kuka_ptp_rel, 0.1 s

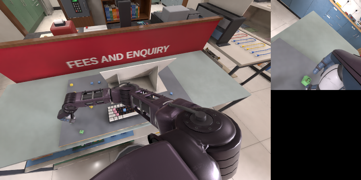R joints 55 4 -77 74 53 -52 3, 485 163 51, -1 0 -100, 44 90 -1, 15, tips 12 20 105, 13 58 105, 5 37 62, -8 34 56, -18 33 50. Torso joints 664. Base. Head -34 54. Camera 112 -41 625, 49 -32 -81, -55 -83 0

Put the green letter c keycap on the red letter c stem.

PTP_REL {A1 -0.41, A2 -0.68, A3 -0.18, A4 -1.67, A5 0.05, A6 0.94, A7 -0.83}
